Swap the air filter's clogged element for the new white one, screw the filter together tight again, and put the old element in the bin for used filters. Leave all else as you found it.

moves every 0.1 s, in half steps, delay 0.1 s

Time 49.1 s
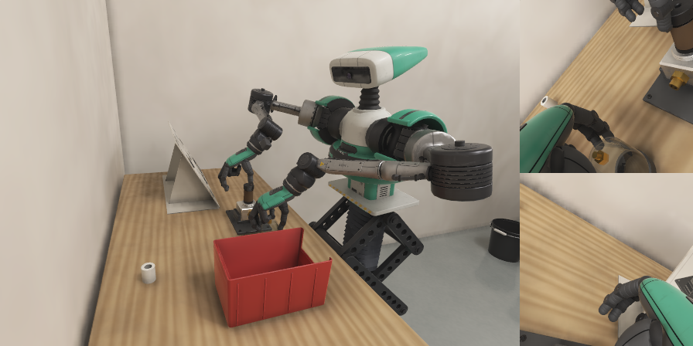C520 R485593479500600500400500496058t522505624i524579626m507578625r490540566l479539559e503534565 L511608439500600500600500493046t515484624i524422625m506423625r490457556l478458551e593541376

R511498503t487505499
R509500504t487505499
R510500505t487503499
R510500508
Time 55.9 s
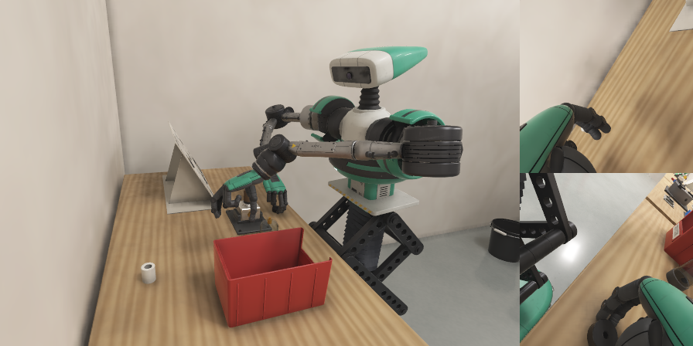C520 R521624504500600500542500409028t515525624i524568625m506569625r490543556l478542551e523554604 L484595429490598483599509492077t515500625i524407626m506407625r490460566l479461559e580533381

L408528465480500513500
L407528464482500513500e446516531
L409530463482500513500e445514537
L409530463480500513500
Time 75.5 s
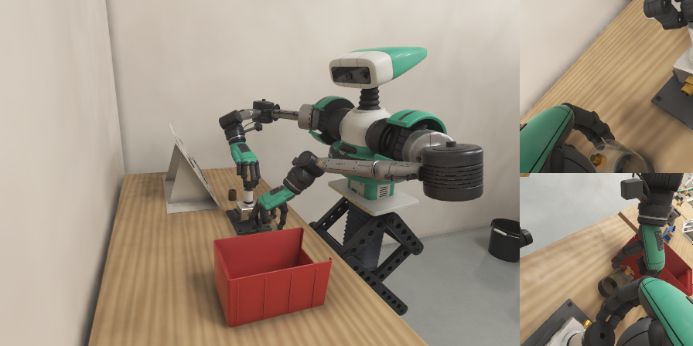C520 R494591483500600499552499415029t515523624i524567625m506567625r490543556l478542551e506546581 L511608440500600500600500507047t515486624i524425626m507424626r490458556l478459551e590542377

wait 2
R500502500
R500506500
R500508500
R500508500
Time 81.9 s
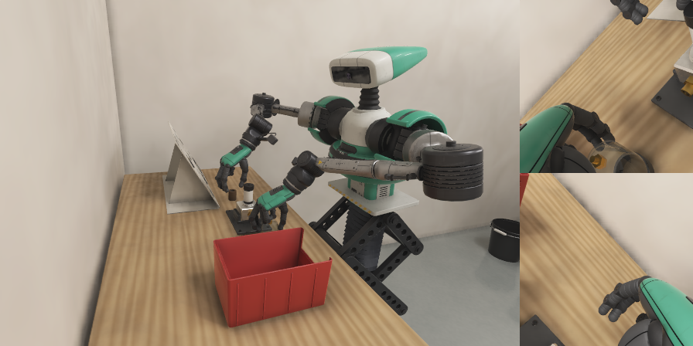C520 R482592478500600500417499444046t509517623i524578625m506579626r490540566l479539559e506539578 L511608440500600500600500507047t514487624i524426626m506425625r490457556l478458551e589541377

R512506511502486499500t504486501
R515506509502488499500t506488500
R516504507501488497500t507490500
R515502505499488498500t509494500
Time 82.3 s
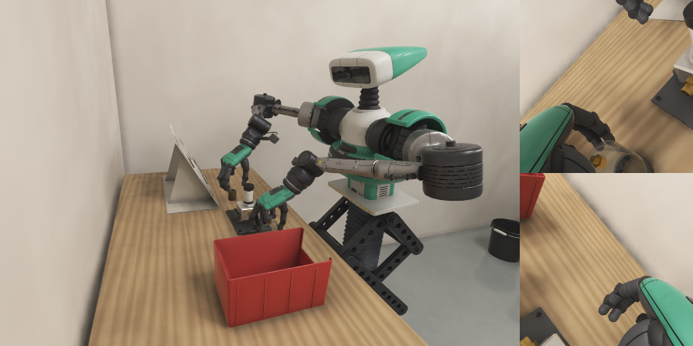C520 R484593480500600500423500437056t509507624i524578625m506579626r490540566l479539559e507540582 L511608440500600500600500507047t514487624i524426626m506425625r490457556l478458551e589541377

R515502505499486498500t510497501
R517502504502486499500t510500501
R520502502502488499500t509503501
R519502500499488498500t508505500
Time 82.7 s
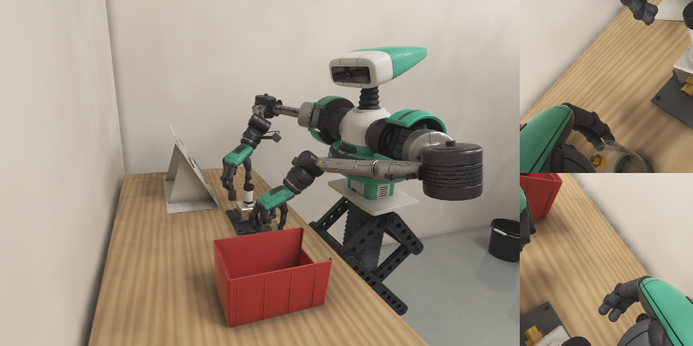C520 R486593481499600500428500430059t513504624i524578625m506579626r490540566l479539559e508540584 L511608440500600500600500507047t514487624i524426626m506425625r490457556l478458551e589541377

R518504498499488498500t508506500
R518504496501488497500t508507500
R520502495501488497500t508508500 Lt502479497
R519502493499488498500t507509500
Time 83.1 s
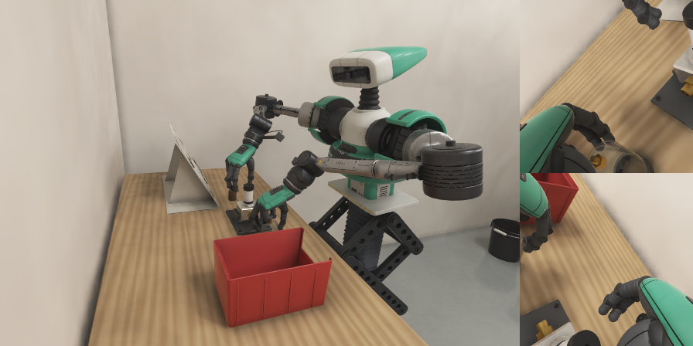C520 R489593481500600500435500424057t515506624i524578625m506579626r490540566l479539559e509541585 L511608440500600500600500507047t514487624i524426626m506425625r490457556l478458551e589541377

R516502492500488500500t507510500
R515502491502488499500t505512500
R514502489501488497500t504512500
R513502487499488498500t502513500
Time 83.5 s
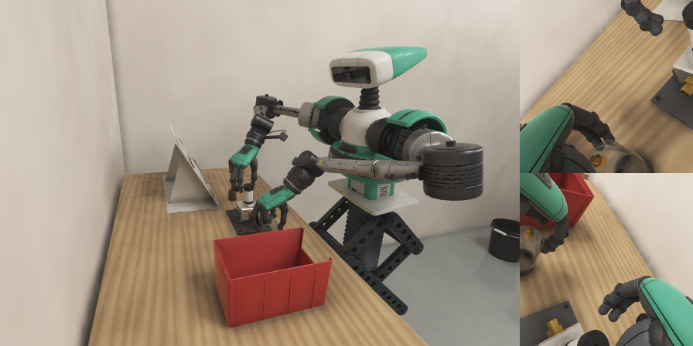C520 R492593480500600500442500419056t519508624i524578625m506579626r490540566l479539559e509541586 L511608440500600500600500507047t515487624i524426626m506425625r490457556l478458551e589542377

R510500486500488500500t501513500
R508500486500486500500t499514499
R505502485499486498500t498513499
R504502488499490498500t496513499
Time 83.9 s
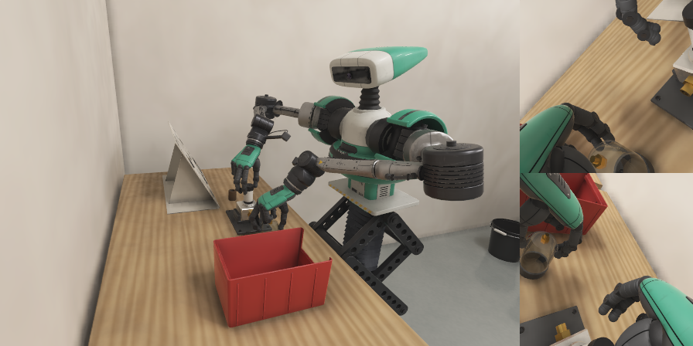C520 R494593477500600500451500413051t521512625i524578625m506579626r490540566l479539559e508541584 L511608440500600500600500507047t515487624i524426626m506425625r490457556l478458551e590542377

Rt495512499
R498502497500498500500t493511499
R497502499t492508499
Rt491506499
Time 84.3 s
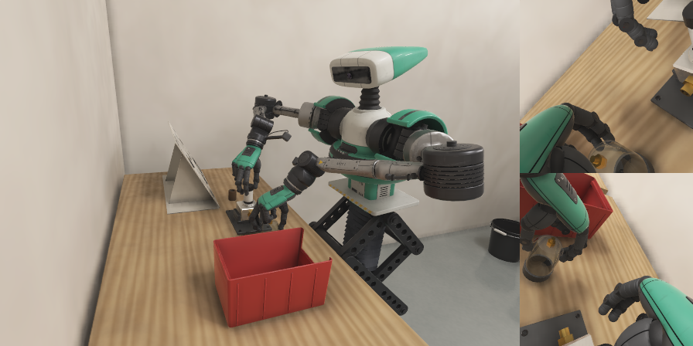C520 R495593476500600500453500412046t521517625i524578625m506579626r490540566l479539559e508541584 L511608440500600500600500507047t515487624i524426626m506425625r490457556l478458551e590542377

R496502500500498500500t490505499
R496502498500494500500t489504498
R496502493502492499500t488504498
R496502490502490499500t488504498e495494489
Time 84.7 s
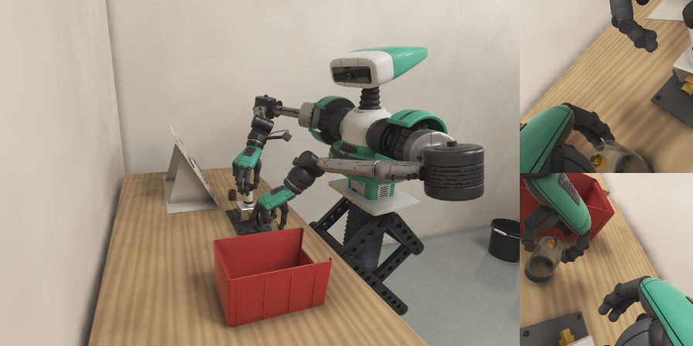C520 R496593476500600500455500411048t519515624i524578625m506579626r490540566l479539559e507541583 L511608440500600500600500507047t515487624i524426626m506425625r490457556l478458551e589542377

R495500489500488500500t488505499e496492490
R494500490500486500500t488505499
R492502491500486500500
R490502492500486500500t488504499
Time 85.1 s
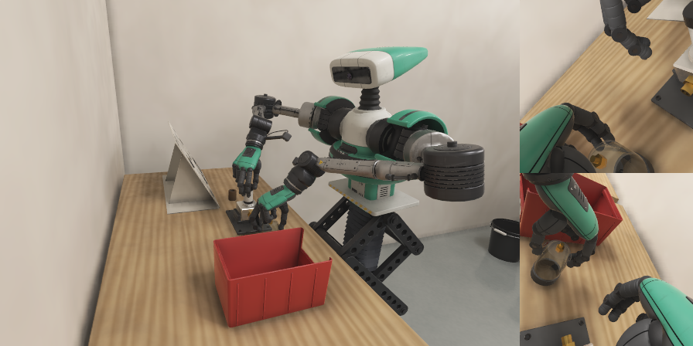C520 R496593473500600500462500408047t517516624i524578625m506579626r490540566l479539559e507540581 L511608440500600500600500507047t515487624i524426626m506425625r490457556l478458551e590542377

R490502495500486500500t487502499
R488504496500486500500t487500499
R486504497500486500500t486498499
R486504500500486500500t487494499
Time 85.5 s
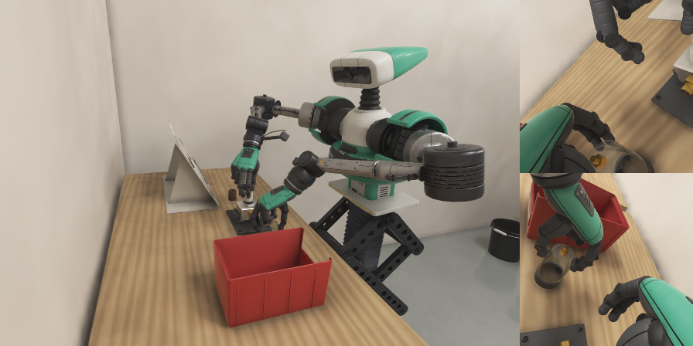C520 R494593471500600500471500404040t512523624i524578625m506579626r490540566l479539559e506541579 L511608440500600500600500507047t515487624i524426626m506425625r490457556l478458551e590542377

R489504502502488499500t491490499
R492506503502488499500t495487500
R493506504502486499500t497486500
R494504506499486498500t499486500
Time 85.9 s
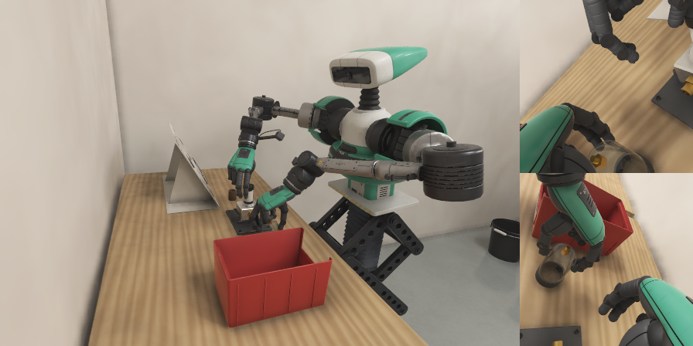C520 R492593470499600500480500402043t506520623i524578625m506579626r490540566l479539559e505542578 L511608440500600500600500507047t515487624i524426626m506425625r490457556l478458551e589542377

R495504508499488498500t501486500
R494506509502488499500t503486501
R496506509502488499500t506487501
R497506511501488497500t508488501
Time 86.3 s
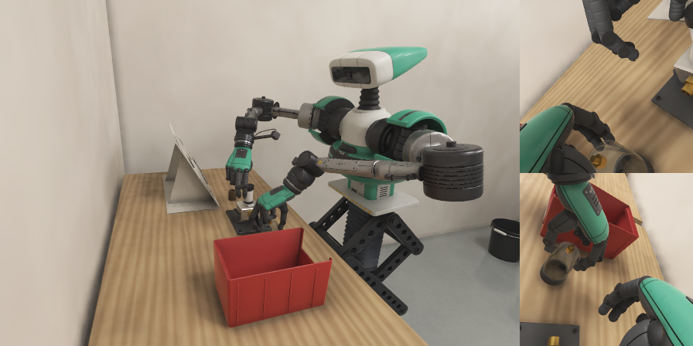C520 R490593471499600500487500401049t505514623i524578625m506579626r490540566l479539559e505543578 L511608440500600500600500507047t515487624i524426626m506425625r490457556l478458551e589542377

R500504512501488497500t510490501
R501504513499488498500t511491501
R504504514499488498500t511492501
R507504515501488497500t512494501
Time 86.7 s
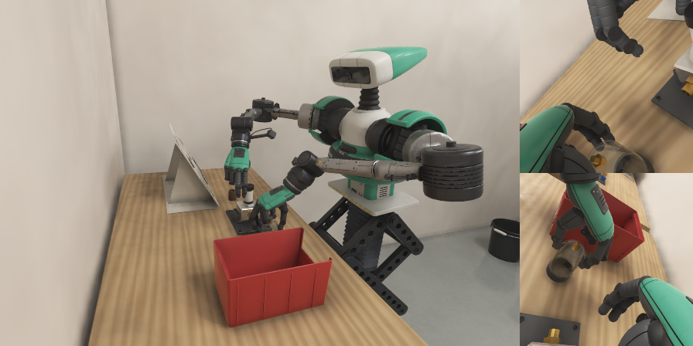C520 R489593472499600500496500400054t510509624i524578625m506579626r490540566l479539559e506544579 L511608440500600500600500507047t515487624i524426626m506425625r490457556l478458551e589542377

R508504514502488499500t511497500
R508504514502490499500t511499500
R510504513501490497500t510502500
R512502511499488498500t510504500
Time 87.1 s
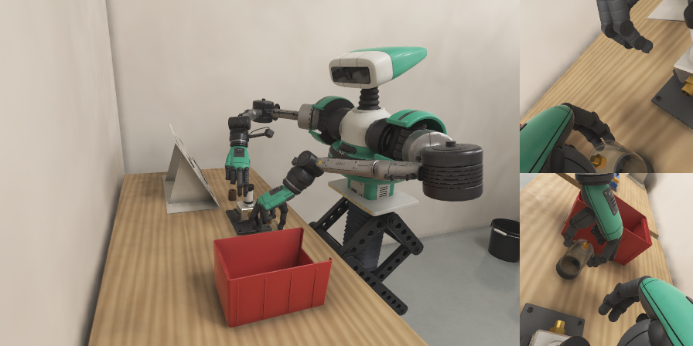C520 R490593475499600500506500400058t515505624i524578625m506579626r490540566l479539559e506545581 L511608440500600500600500507047t515487624i524426626m506425625r490457556l478458551e589542377

R512502511499488498500t508506500
R514502510501488497500t507507500
R515502509501490497500t506507500
R517502508502490499500t505508500
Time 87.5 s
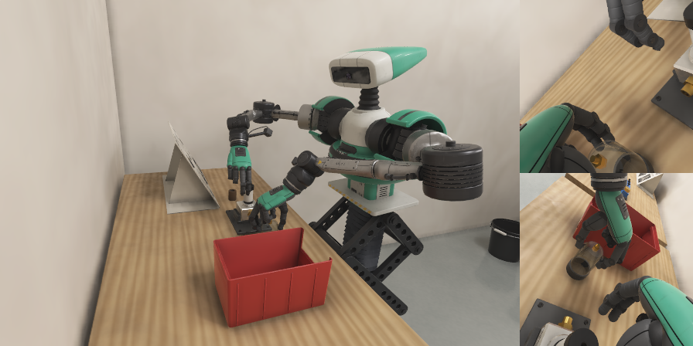C520 R491593478500600500514500401056t517507624i524578625m506579626r490540566l479539559e507546582 L511608440500600500600500507047t515487624i524426626m506425625r490457556l478458551e590542377

R519502507502488499500t505509500e501496502
R519500505499488498500t504509500
R519500505499488498500t503510500
R521502503501488497500t503510500
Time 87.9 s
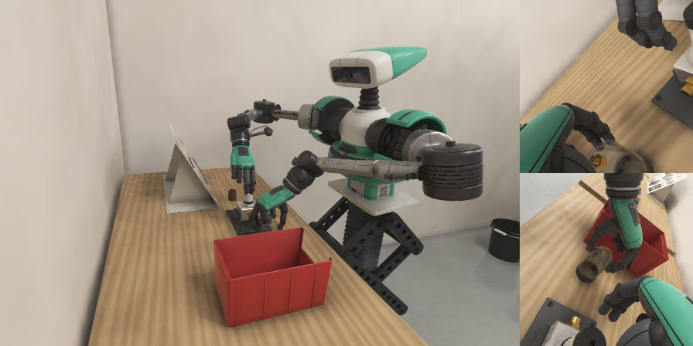C520 R493593479499600500522500402054t518509624i524578625m506579626r490540566l479539559e507546583 L511608440500600500600500507047t515487624i524426626m506425625r490457556l478458551e590542377

R521502499501488497500t502510500
R520500497499488498500t501510500
R520500497499488498500t500511500
R518500496500488500500t500512500
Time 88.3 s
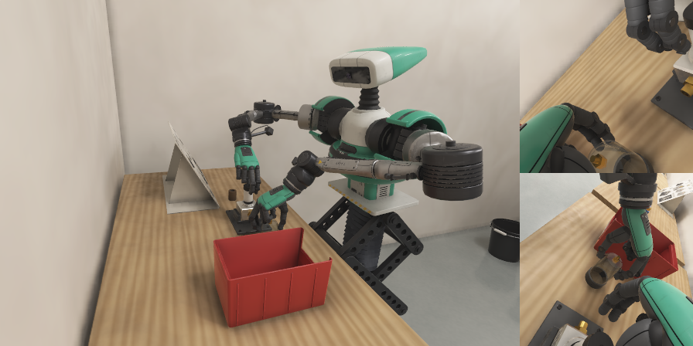C520 R497593480500600500531500405053t518510625i524578625m506579626r490540566l479539559e507547583 L511608440500600500600500507047t515487624i524426626m506425625r490457556l478458551e589542377

R519500493502488499500t499512499
R516502492501486497500t498513499
R515502491499486498500t497513499
R511500488499488498500t495511499
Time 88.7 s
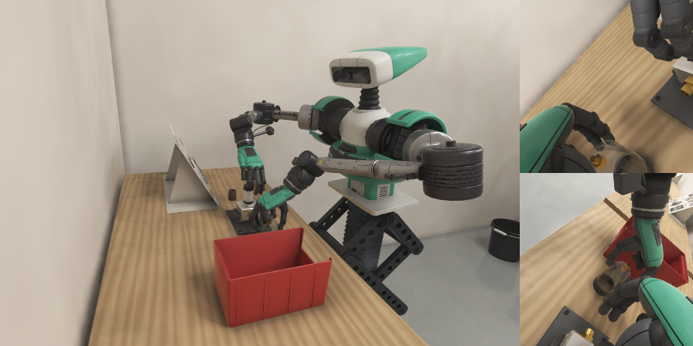C520 R500593480500600501538501408050t521513625i524578625m506579626r490540566l479539559e507547582 L511608440500600500600500507047t515487624i524426626m506425625r490457556l478458551e589542377

R510500486499488498500t493510499
R507500489500486500500t492508498
R505500490500486500500t490505499
R504500488500488500500t489501499
